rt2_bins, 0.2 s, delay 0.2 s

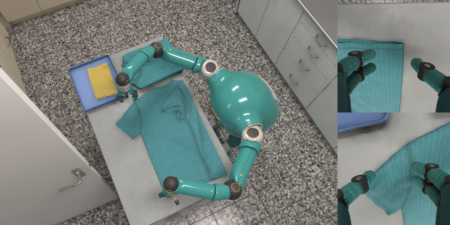R 584 -316 108, 0 0 -100, -98 17 0, 52, tips 0 -36 145, 12 33 146, -12 33 146. L 599 283 109, 0 0 -100, 100 -10 0, 51, tips 0 34 145, 12 -33 146, -12 -34 146. Base. Camera 724 538 1794, -17 -36 -92, -89 45 -1

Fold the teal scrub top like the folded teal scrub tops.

0 136 135 114 126 128 103 189 128 133 127 128 124 128 128 124 128 130 122 113 129 127 130 187 128 123 127 128 132 128 128 132 128 128 128 128
